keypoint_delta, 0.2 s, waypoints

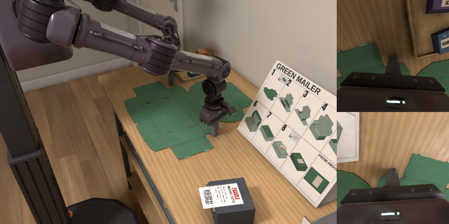R 124 847 1003, 2 100 -4, -74 -1 -68, 0. L -39 847 1385, -2 100 5, 100 2 5, 0. Base. Camera 860, -4 59 81, 100 6 0

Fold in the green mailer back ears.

R497503509498500502498500502 L505504490505501495496501495 B500500500
